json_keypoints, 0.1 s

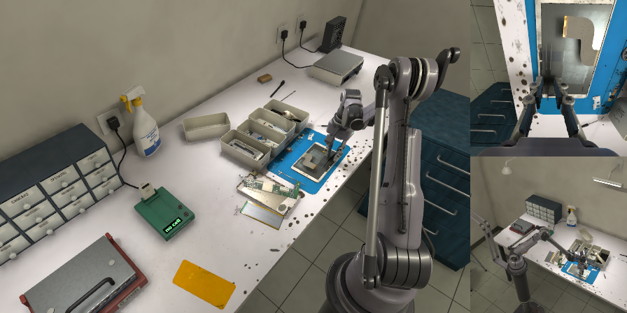R 291 -429 33, 0 0 -100, 100 3 0, 20. Camera 51 342 757, 48 -52 -71, -74 -68 -1
{"arm": {"points": [291.6, -429.1, 153.1, 270.9, -429.9, 33.2, 311.4, -428.8, 33.1]}}

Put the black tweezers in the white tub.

{"arm": {"points": [291.6, -429.1, 150.1, 270.9, -429.9, 30.2, 311.4, -428.8, 30.1]}}
